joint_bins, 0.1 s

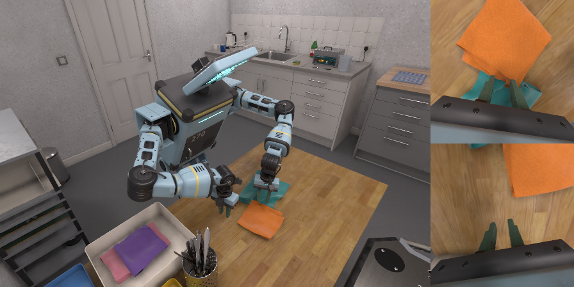R joints 111 47 -103 117 80 -78 -29, 431 -206 838, -1 -1 -100, 99 16 -1, 25. L joints 114 12 -111 87 93 -60 14, 494 -5 808, -1 -15 -99, -86 -50 8, 32. Torso joints 414. Base. Camera 917 -710 1651, -61 58 -54, 71 70 -4

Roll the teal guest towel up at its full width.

128 128 128 128 128 128 128 57 128 128 128 130 127 127 117 71 128 128 128 128
